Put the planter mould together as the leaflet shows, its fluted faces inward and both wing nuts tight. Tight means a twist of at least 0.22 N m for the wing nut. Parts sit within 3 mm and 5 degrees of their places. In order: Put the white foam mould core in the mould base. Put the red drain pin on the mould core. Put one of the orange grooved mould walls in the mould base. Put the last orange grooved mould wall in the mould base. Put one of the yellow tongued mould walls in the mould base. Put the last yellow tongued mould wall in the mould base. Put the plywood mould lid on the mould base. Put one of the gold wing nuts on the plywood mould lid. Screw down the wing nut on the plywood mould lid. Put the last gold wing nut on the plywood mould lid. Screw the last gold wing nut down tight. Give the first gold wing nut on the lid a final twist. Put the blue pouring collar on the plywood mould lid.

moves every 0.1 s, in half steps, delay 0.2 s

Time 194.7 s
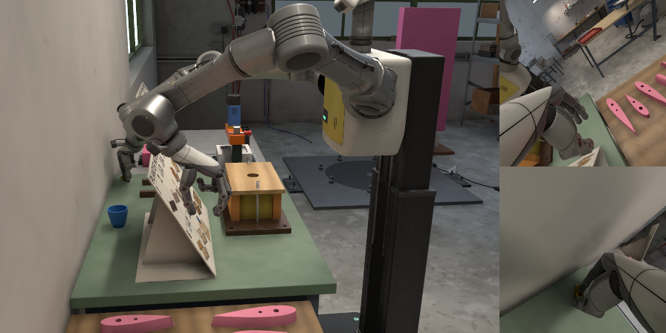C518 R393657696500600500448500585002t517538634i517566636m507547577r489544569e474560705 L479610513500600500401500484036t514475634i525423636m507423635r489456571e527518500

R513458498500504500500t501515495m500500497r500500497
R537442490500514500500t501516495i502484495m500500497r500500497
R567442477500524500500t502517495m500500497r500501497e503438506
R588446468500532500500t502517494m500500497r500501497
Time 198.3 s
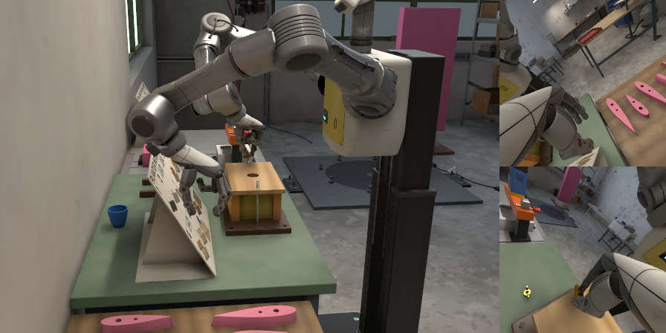C518 R504619650499600504578498562003t517539634i517566636m507549568r488546560e476528700 L479611512500600500401500484036t514475634i525423636m507423635r489456571e527518500

Rt501515495
Rt501515495
R502500501501500498500t501515495
R501502503500500496500t501515495e499502497
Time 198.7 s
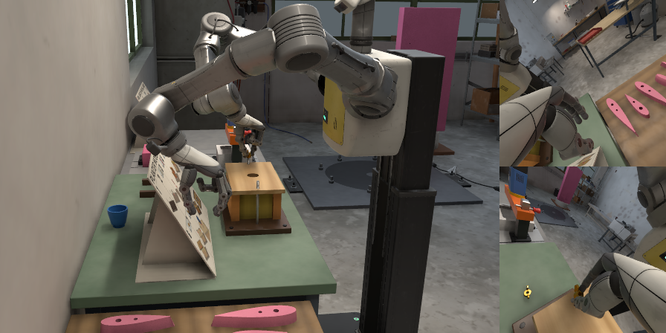C518 R504619650499600504578498562003t517539634i517566636m507549568r488546560e476528700 L479610513500600500401500484036t514475634i525423636m507423635r489456571e527518500

R501506503t501515495
R501510503t501515495
R502508501t501515495
R502504501t501515495
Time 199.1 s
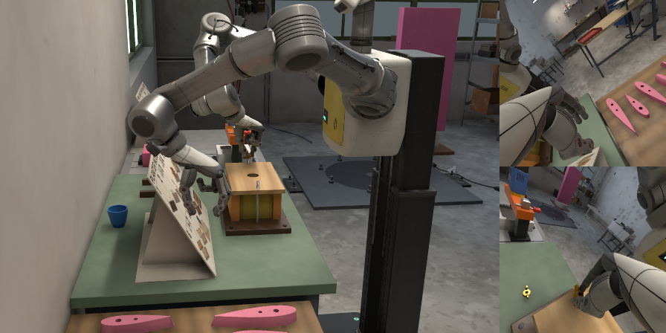C518 R504620650501600504578497562003t517539634i517566636m507549568r488546560e476528700 L479610513500600500401500484036t514475634i525423636m507423635r489456571e527518500

Rt501515495
Rt501515495
Rt501515495
Rt501515495
Rt501515495
R501504503t501515495
R501510503t501515495
R501514503t501515495
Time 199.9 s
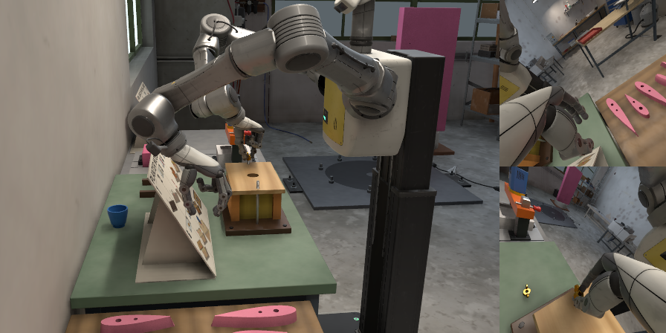C518 R504621650501600504578497562003t517539634i517566636m507549568r488546560e476529699 L479610513500600500401500484036t514475634i525423636m507423635r489456571e527518500

R501512503t501515495
R503508504t501515495
Rt501515495i503483494
R501500503t501515495
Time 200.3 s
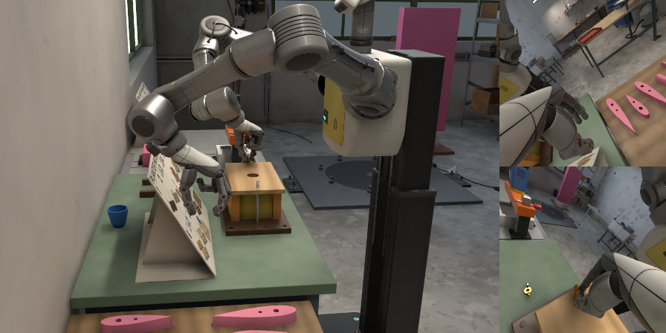C518 R503623650501600504578497562003t517539634i517566636m507549568r488546560e475531699 L479610513500600500401500484036t514475634i525423636m507423635r489456571e527518500

Rt501515495
Rt502515495
R501502503t501515495
R502504501t501515495
Rt501515495
Rt501515495
Rt501515495
Rt501515495
Rt501511496i502487496
Rt500504499i500496499
Rt500499500i500501500
hold
Rt500499500
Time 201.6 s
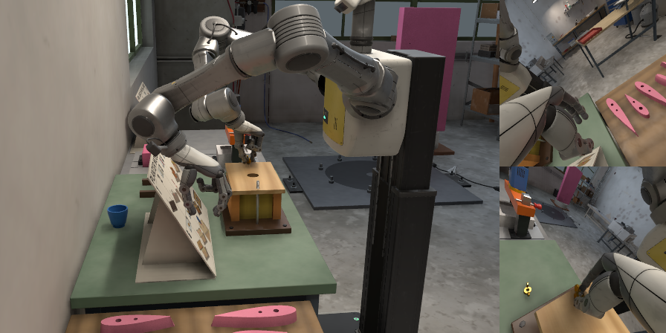C518 R503624650501600504578497562004t517538634i516567636m507549568r488546560e475531699 L479610513500600500401500484036t514475634i525423636m507423635r489456571e527518500

Rt500499500i500500499
Rt500497500i500502500
Rt499493500i500506500m500499503r500499503
Rt498490500i499509500m500499505r500499506
Rt498489500i499510499m500499508r501499506
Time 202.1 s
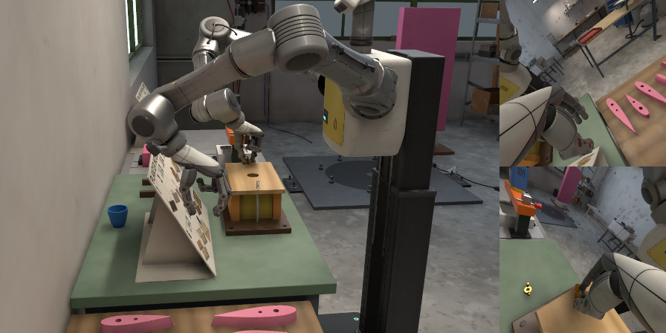C518 R503624650501600504578497562006t516537634i517568636m507549567r488546560e475531699 L479610513500600500401500484036t514475634i525423636m507423635r489456571e527518500

R503500504t498489500i500509500m500500504r501499506
Rt498489500i500509500m500500502r500499505
Rt498489500i500510500m500499505r500499504
Rt498489500i500511500
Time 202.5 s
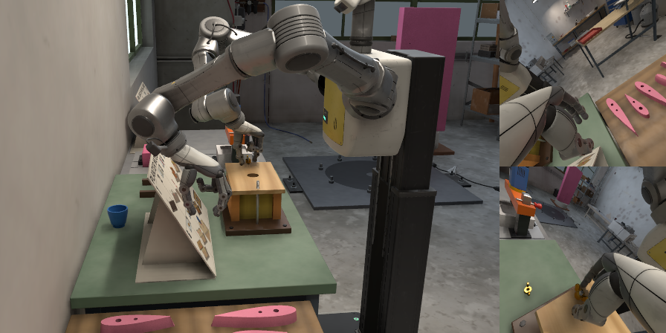C518 R503624650501600504578497562024t514523634i516580635m507548575r489545567e475531699 L479610513500600500401500484036t514475634i525423636m507423635r489456571e527518500

Rt498489500i500511500m500500504
Ri500507500
Ri500503500
hold
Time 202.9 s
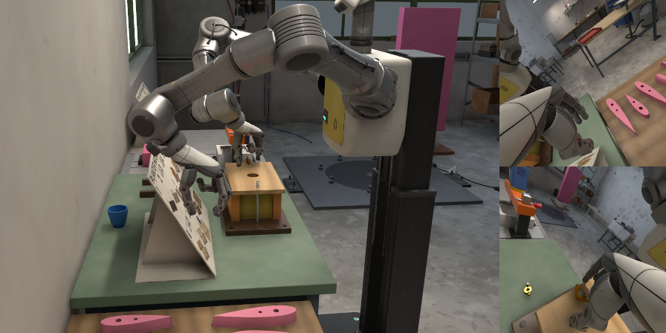C518 R503624650501600504578497562042t512511634i516592636m507547579r489544571e475531699 L479610513500600500401500484036t514475634i525423636m507423635r489456571e527518500

hold
R504498505
R505496507498500499500
R507496508
R508496511497500501500
